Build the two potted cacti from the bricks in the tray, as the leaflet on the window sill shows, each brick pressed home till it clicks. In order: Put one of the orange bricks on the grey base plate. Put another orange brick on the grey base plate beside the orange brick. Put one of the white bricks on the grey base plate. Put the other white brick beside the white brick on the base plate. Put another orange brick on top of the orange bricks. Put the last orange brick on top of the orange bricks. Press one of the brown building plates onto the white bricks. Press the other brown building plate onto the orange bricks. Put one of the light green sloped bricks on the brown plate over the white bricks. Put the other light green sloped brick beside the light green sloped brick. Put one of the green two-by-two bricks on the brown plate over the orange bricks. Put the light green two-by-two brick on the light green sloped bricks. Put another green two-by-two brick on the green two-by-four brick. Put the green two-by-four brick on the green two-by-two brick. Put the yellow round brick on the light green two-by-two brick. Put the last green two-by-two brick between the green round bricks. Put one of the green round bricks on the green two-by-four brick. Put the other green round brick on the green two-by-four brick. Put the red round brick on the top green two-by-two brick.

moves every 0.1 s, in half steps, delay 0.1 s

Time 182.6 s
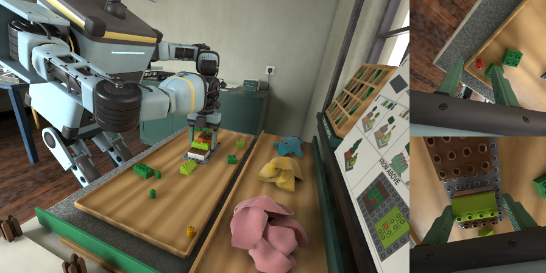C523 R503584423499600500595501469074e454533364 L505574499500600500508500400044e494506575

hold
R500490500
R500480500
R501470497
R499468494
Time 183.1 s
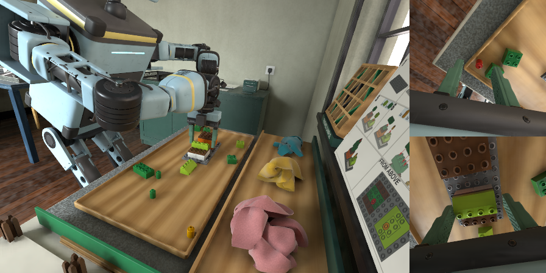C523 R503581423500600500595500469074e454533364 L505574499500600500508500400044e494506575

R494476485500490500500
R490484476500480500500
R491492468500472500500
R492498470500468500500
R490500471500466500500
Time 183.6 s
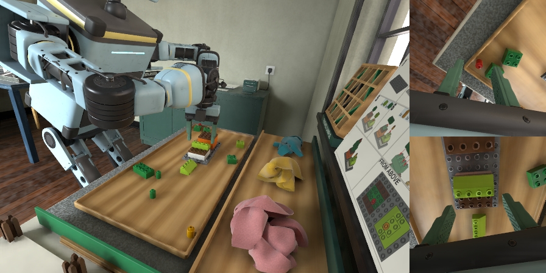C523 R501576418500600500598500482074e452530359 L505574499500600500508500400044e494506575

R488500472500464500500
R490502471500466500500
R490502471500466500500
R490500471500466500500
R488500472500466500500
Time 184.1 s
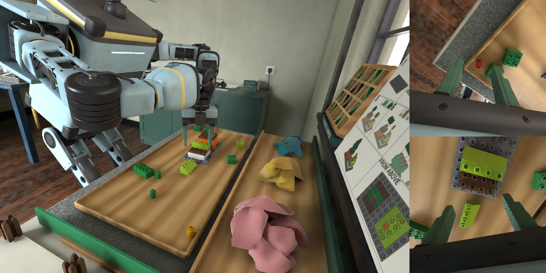C523 R499576410500600500599500515074e447528353 L505574499500600500508500400044e494506575

R485502471500466500500
R485504471500466500500
R488502472500466500500e482488478
R489502474498466501500
R491504477500466500500
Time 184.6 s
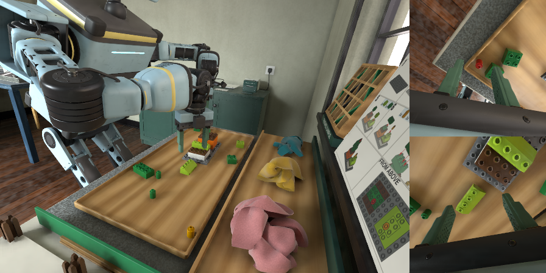C523 R495577401500600500587500549074e442527346 L505574499500600500508500400044e494506575

R491508480500466500500
R493510483500466500500
R496512486500466500500
R499512491500466500500
R500510496500466500500
